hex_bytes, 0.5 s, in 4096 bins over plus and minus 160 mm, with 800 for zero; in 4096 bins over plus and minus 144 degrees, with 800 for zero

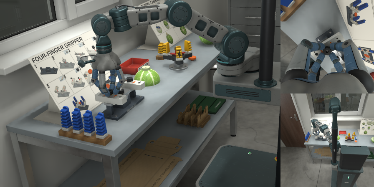R -171 596 1435, 1 100 1, 30 -1 95, 27, tips 0 -23 156, 24 0 157, 0 22 157, -23 0 157. Base. Camera 706, -3 40 92, 100 9 0

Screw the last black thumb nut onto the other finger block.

8007FC7F38038074B0D75800800800800800800800800800800800800800800800
